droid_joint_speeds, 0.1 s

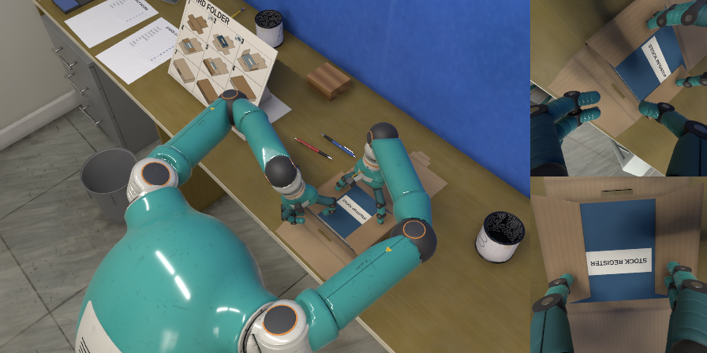R joints 119 35 -80 70 104 -91 -30, 544 -9 42, -21 1 -98, 0 100 1, 126, tips 0 -74 146, 12 74 146, -12 74 147. L joints 104 46 -59 134 -109 100 66, 403 20 82, 31 -14 -94, 71 -62 33, 47, tips 0 34 131, 12 -30 131, -12 -31 131. Torso joints 332. Base. Camera -125 -554 1302, 34 50 -80, 77 -63 -7

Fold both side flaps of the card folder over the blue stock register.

[0.06, 0.02, 0.02, 0.02, 0.02, -0.04, 0.02, 0.00, 0.000, 0.000, 0.000, 0.000, 0.000, 0.000, 0.000, 0.000, 0.000, 0.34, -0.01, -0.22, -0.11, 0.41, -0.11, 0.72, 0.66, 0.000, 0.000, 0.009, 0.000, 0.012, -0.004, 0.000, 0.014, -0.004, -0.024, 0.000, 0.000, 0.00]
